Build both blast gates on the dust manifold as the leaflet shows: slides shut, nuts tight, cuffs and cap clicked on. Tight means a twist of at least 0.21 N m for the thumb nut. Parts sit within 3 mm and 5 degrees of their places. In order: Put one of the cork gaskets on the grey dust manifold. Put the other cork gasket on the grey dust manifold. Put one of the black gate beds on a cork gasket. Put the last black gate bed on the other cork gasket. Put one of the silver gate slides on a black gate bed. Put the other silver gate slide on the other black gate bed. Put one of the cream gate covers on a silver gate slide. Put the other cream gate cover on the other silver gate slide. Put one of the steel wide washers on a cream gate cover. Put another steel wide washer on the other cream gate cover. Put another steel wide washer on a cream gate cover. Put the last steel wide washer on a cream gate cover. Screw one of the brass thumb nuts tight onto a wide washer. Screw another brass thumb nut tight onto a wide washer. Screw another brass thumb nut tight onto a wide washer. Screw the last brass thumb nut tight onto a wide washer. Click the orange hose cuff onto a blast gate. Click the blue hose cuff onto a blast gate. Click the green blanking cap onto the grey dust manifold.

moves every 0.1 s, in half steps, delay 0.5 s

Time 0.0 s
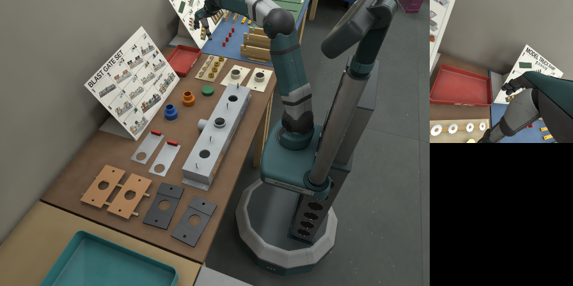C551 R478693573500600500444500583096t515488623i521606624m504606625e546632477

hold
R500498500
R500490500e500490500
R500478500e500478500
R500468500e500466500
R500460500e500460500
R500452500e500456500
R500446500e501456498
R500450500e500456500
R500454500e500456500
R500456500e500456500
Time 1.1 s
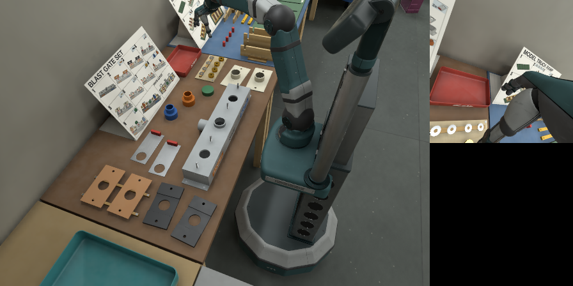C551 R478688573500600500444500583096t515488623i521606624m504606625e546626477

R500458500e500458500
R500458500e500458500
R500460500e500458500
R500458500e500458500
R500460500e500458500
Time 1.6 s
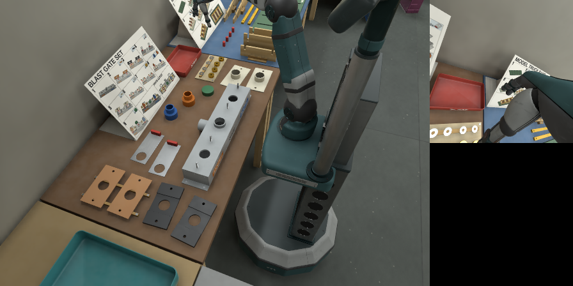C551 R478675572500600500444500583096t515488623i521606624m504606625e546614477

R500458500e500458500
R500456500e500458500
R500456500e500458500
R500458500e500458500
R500460500e500458500
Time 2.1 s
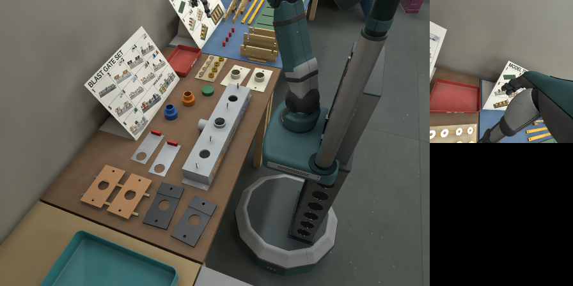C551 R478664572500600500444500583096t515488623i521606624m504606625e546603477

R500460500e500458500
R500458500e500458500
R500458500e500458500
R500460500e500458500
R500464500e500458500
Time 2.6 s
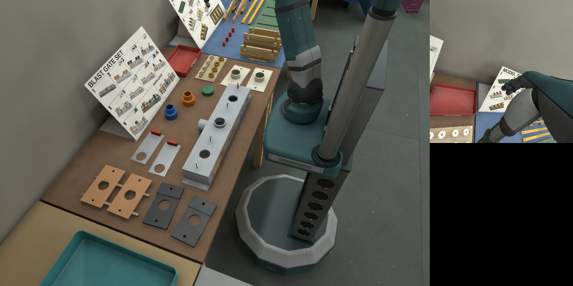C551 R478652572500600500444500583096t515488623i521606624m504606625e546592477

R500472500e499460502
R500484500e499474502
hold
hold
hold
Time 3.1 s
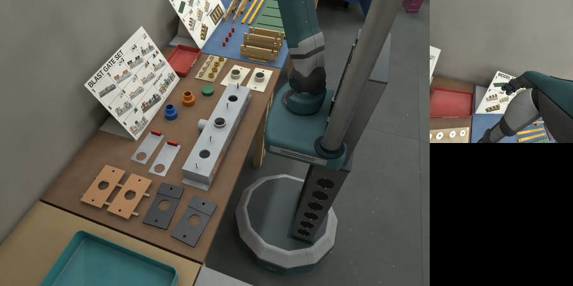C551 R478642572500600500444500583096t515488623i521606624m504606625e546581477

hold
hold
hold
Ri499500500m500490500
Ri497500500m500466493
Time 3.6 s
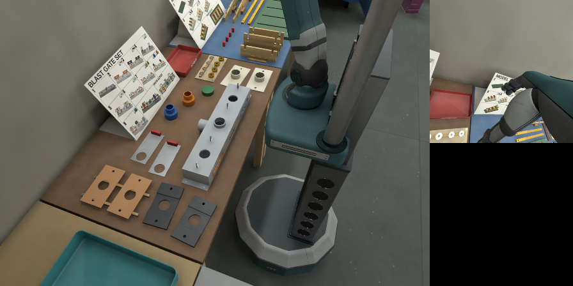C551 R478639572500600500444500583096t515488623i521606624m504606625e546578477

Ri495500500m501446471
Ri495500500m502452457
Rm502475463
hold
Rm500498493
Rm500499494
Rm500500496
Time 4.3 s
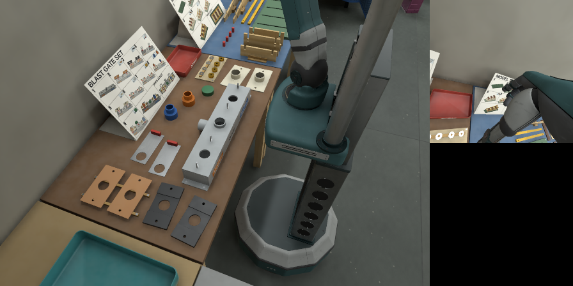C551 R478639573500600500444500583075t515488623i516605624m505551598e546578477

hold
hold
hold
R488510480499498502500t500501500i500499500
R476522457499496504500t500502501i500498501
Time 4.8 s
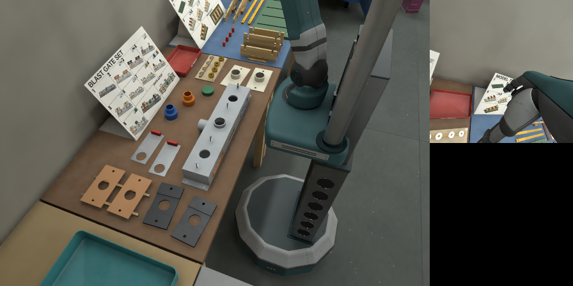C551 R478639572500600500444500583072t515488623i515605624m506543575e546578477

R463532438499494504500
R455538426499492504500t500503501i500497501
R447546414498490506500t500503501
R441552402498490509500t500504501i500496501
R438556393496488507500t500506502i500494502m500500499
R435556391496486507500t500504500i500496500
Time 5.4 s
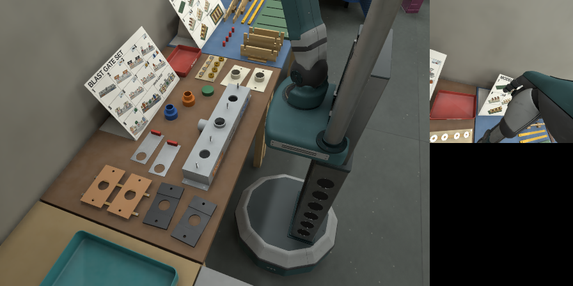C551 R474643565498600500442499582070t515489623i515604624m506544575e546576473

R433556392495486509500t500506501i500492501
R433558392494488508500t500518502i500482502m500500497
R433556390494486508500t500500499i500500499m500500501
R433558390494486508500t500499498i500503498
R435556391494486508500t500492497m500500502
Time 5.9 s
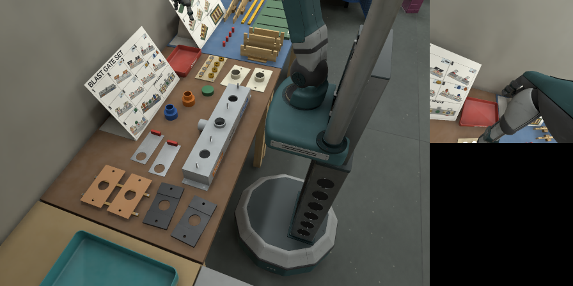C551 R458657540492600497434497575060t515495625i515597626m506544574e544574466

R435556391494486508500t500500499i500499499
R433558390494486508500i500497500
R433558390494486508500t500511501i500488501m500500498
R433558390492486506500t500503500i500498497m501500500
R435556391492486506500t500503495i500498492m500500501
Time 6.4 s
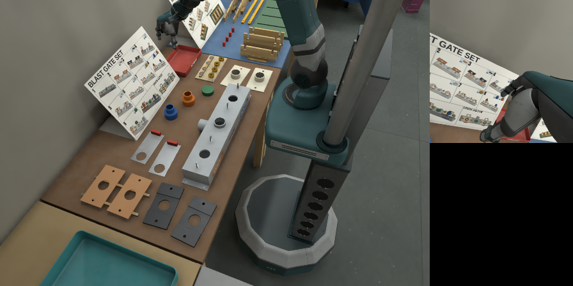C551 R441672513486599491426496567052t515501625i515592625m506544574e537576462

R435556391492486506500t500502493i500501494m500500501
R435556391492488506500t500509499i500494501m500500498
R433558392492488506500t500499499i500500498m500500499
R435558391491488505500t500501494i500498492m500500501
R435556391491490505500t500501490i500501492m500500501
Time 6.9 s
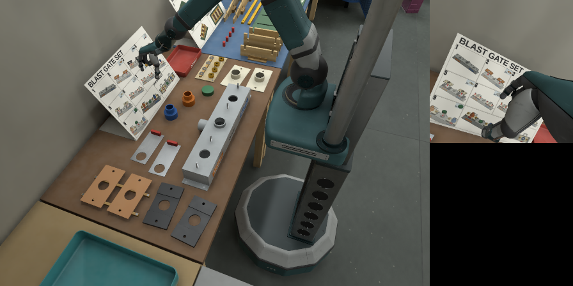C551 R426685488483597484419495558043t516506625i515584624m507544574e527580460

R435556394491490505500t499503491i500498492
R435558394491490505500t500504493i500498495
R435558394491492505500t500505500i501495499m500500499
R435558394491492505500t501504496i501497498m499500500
R435556394491492505500t500504500i501495499m500500499
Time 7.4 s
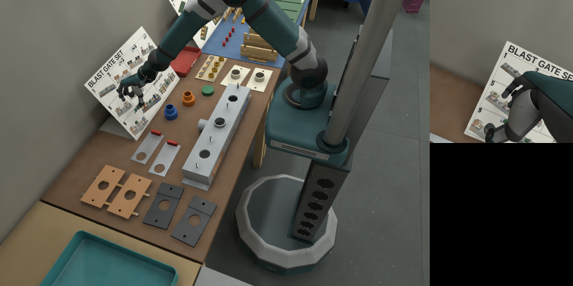C551 R407702457481595474412495548036t516511615i515581614m506544574e507593452

R437556395491494505500t500510498i501489496m500500497
R437558395489494504500t500502498i500497499m500500501
R442558404490494502500t501499498
R450554419493496502500t501499498i500503501m500500502
R467546446495498503500t500499499i500499500
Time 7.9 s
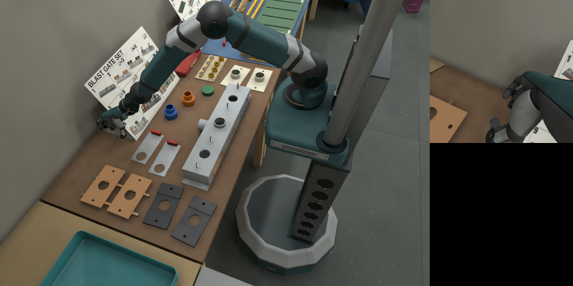C551 R390717430480592466409496541027t516518608i516576608m506544574e493612442

R480536471t500501499i500500501
R489520488497500503500t500501500
Ri500501500
hold
hold
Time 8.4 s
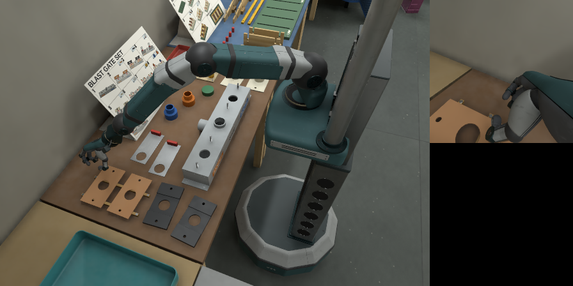C551 R377731407481589459407498537022t517521606i517572607m506543574e485635432

hold
R506492487
R511486475497498500500
R510496472
R508508478497500500500
R505510488
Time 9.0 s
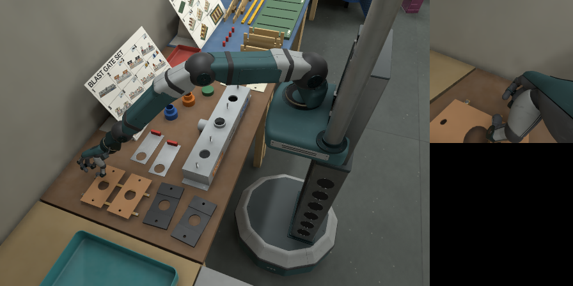C551 R375734406480588458407497537021t517522606i517572608m506543574e484638431

R502504494
hold
hold
R500516500
R500532500
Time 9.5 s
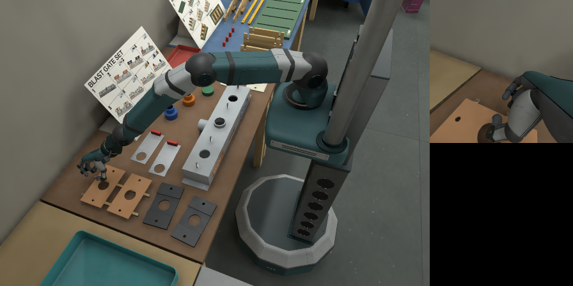C551 R377734400480587455407497536021t517522606i517572608m506543574e485637429

R500540500
R500536500
R502522501
hold
hold
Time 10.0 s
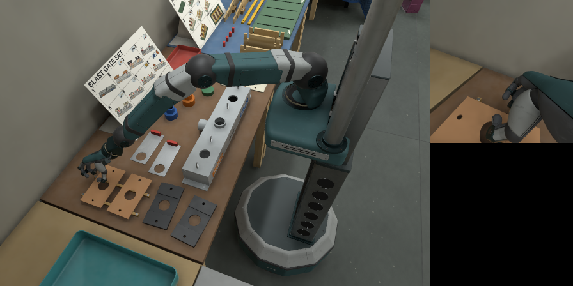C551 R377737400480587455407498536021t517522606i517572608m506543574e484640429

Rt501505500i501495500
hold
Ri500495500
Ri500495500
Rt500501500i500495500
Rt500502500i501495500
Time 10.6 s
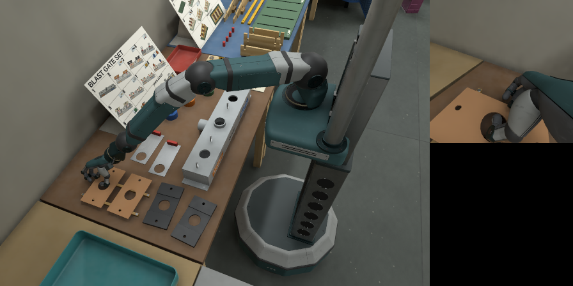C551 R377742400480587455407497536021t517522606i517572608m506543574e484644429

Rt500503500i501495500
Ri500499500
Rt500501499i500498499m500500499
Rt500503498i500496497m500500497
hold
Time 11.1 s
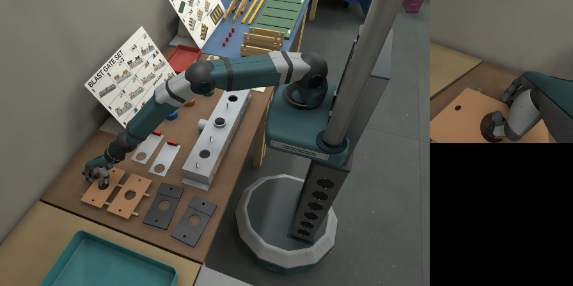C551 R377742400480587455407497536011t517527606i518564608m506543574e484644429

Rt500504498i501494498m500500497
Rt500502499i501495499m500500497
Rt500501499i501496499m500500497
Rm500500497
hold
hold
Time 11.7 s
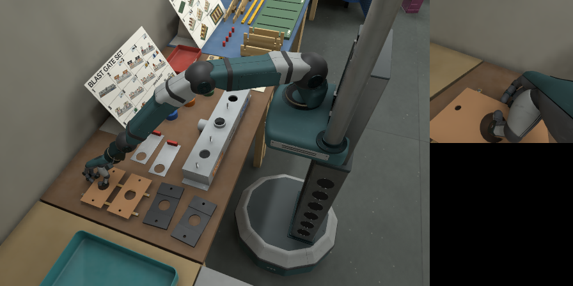C551 R377742400480587455407497536010t518529606i518563608m506543572e484644429

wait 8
R498480499
R502462501
R516456518t499502499
R532464543500504500500
R550472568500508500500m500500501
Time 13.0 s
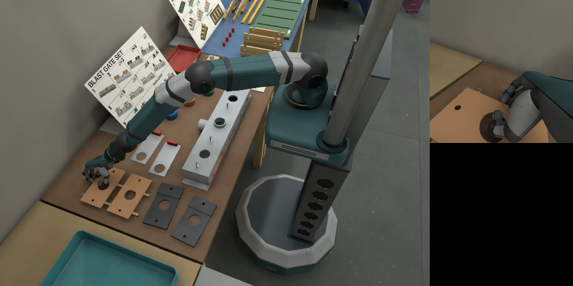C551 R377742400480587455407497536010t518529607i518563608m506544567e484644429

R563480587500512500500i500496498
R573482597500514500500t500503498i500495498m500501499
R578484604501516498500m500501498
R581484606501516498500t500504498i501494498m500500497
R581486606501516498500i501494497m500500497
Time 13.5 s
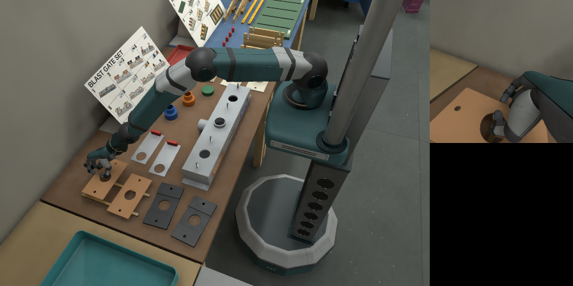C551 R383733408478587456408497539010t517529607i518563608m506544567e486629432

R581486606501518498500t500505497i501493497
R579486605500520497500m500501498
R582484605500520497500
R585484605501522498500
R586486603500522500500
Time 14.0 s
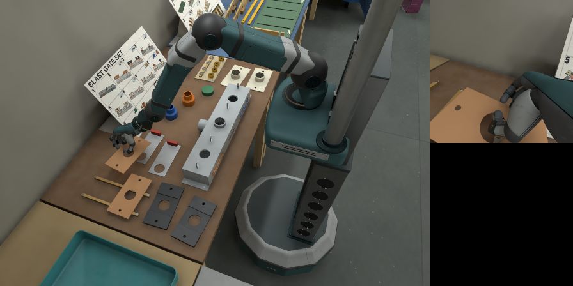C551 R404728434472587460415496552010t517529607i518563608m506544565e493612444

R587486601500522500500
R590486601501524498500
R593486601501526498500
R595486598501526498500
R595486595501528498500
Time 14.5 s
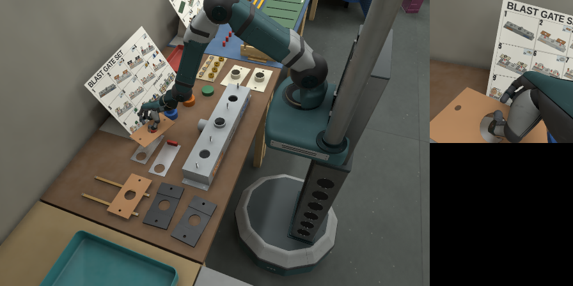C551 R423725458466587465424497565010t517529607i518563608m506545563e500602454

R595486595500528500500
R595486595501530498500
R598486595500532497500
R601486595501532498500
R602486593501534498500
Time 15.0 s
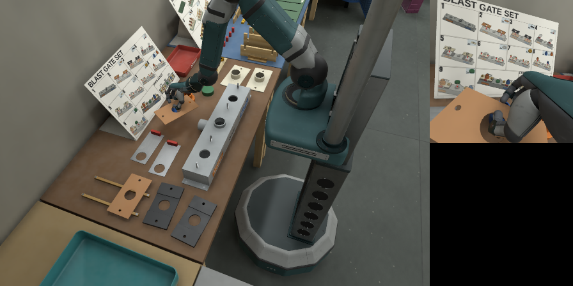C551 R450720485459587474442497582010t517529607i518563609m506545563e513592468

R603488591501534498500
R603486591501534498500
R605486590501536498500
R606486588500536500500
R608488590501536498500
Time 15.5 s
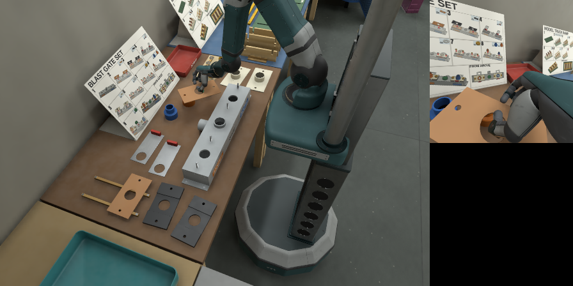C551 R475716508453587487467497594010t517529607i518563609m506545563e526587478

R608488590501536498500
R608486590501536498500
R603486583501532498500
R595488577501530498500
R578492563500524497500
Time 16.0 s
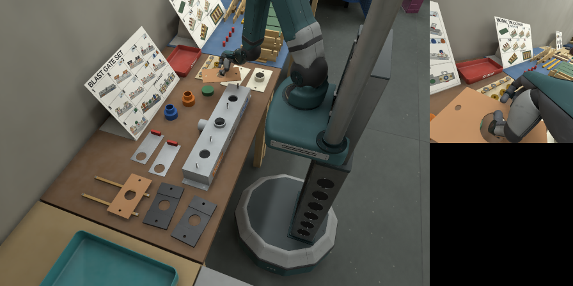C551 R501713530452587502498497600010t517529607i518563609m506545563e541583485

R558494546501516498500
R534496525501510498500
Rt500504498i501494497
Rt500502498i501496498m500500501
Rm500499502
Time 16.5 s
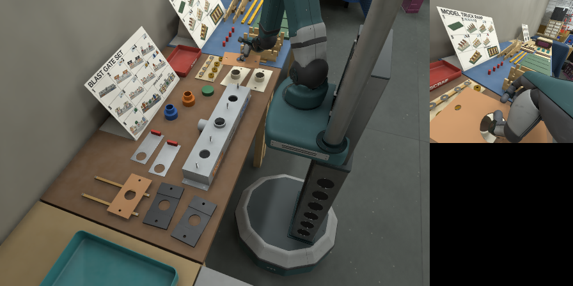C551 R525710550454588514524497597010t517529607i518563609m506545563e553582489

Rm500499503
Rt500501499m500499503
B500500502
B500500508
B500500517
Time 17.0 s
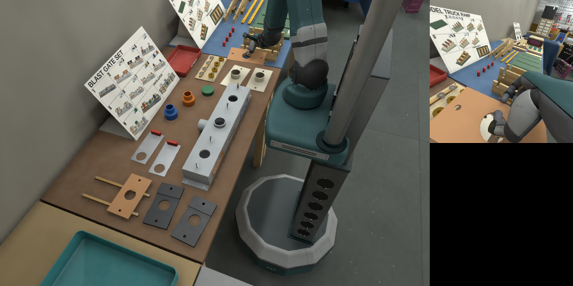C551 R529709553455588516528497596010t517529607i518563609m506545564e555582489

B500500526
R498500499500500500500 B500500534
B500500542
B500500550
B500500558
